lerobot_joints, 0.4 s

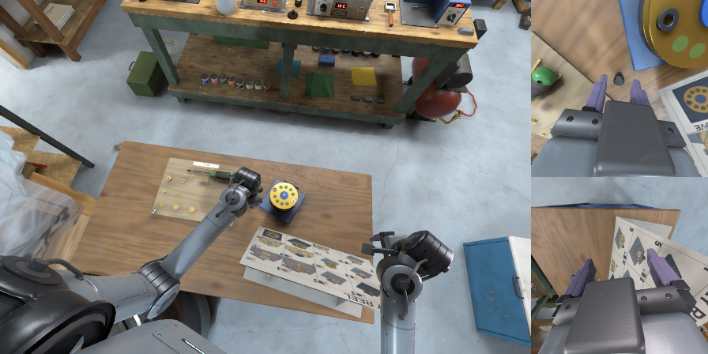R joints 1 16 -19 113 40 -114 40, 401 -246 199, 0 0 -100, -86 -52 0, 94. L joints -3 0 -9 90 11 -87 -32, 409 197 46, 0 0 -100, -51 -86 0, 44. Torso joints 654. Base. Camera 210 27 912, 33 18 -93, 47 -88 0
{"right_j1.pos": 1.0, "right_j2.pos": 15.6, "right_j3.pos": -18.5, "right_j4.pos": 112.6, "right_j5.pos": 40.3, "right_j6.pos": -113.8, "right_j7.pos": 40.1, "right_grip.pos": 100, "left_j1.pos": -3.0, "left_j2.pos": -0.1, "left_j3.pos": -9.3, "left_j4.pos": 89.8, "left_j5.pos": 11.0, "left_j6.pos": -86.5, "left_j7.pos": -32.1, "left_grip.pos": 46, "t1.pos": 653.7, "forward.pos": 0.0, "left.pos": 0.0, "turn_left.pos": 0.0}

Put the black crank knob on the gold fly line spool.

{"right_j1.pos": 1.0, "right_j2.pos": 15.6, "right_j3.pos": -18.5, "right_j4.pos": 112.6, "right_j5.pos": 40.3, "right_j6.pos": -113.8, "right_j7.pos": 40.1, "right_grip.pos": 100, "left_j1.pos": -2.8, "left_j2.pos": -0.5, "left_j3.pos": -8.8, "left_j4.pos": 88.0, "left_j5.pos": 10.8, "left_j6.pos": -85.0, "left_j7.pos": -32.3, "left_grip.pos": 46, "t1.pos": 653.7, "forward.pos": 0.0, "left.pos": 0.0, "turn_left.pos": 0.0}
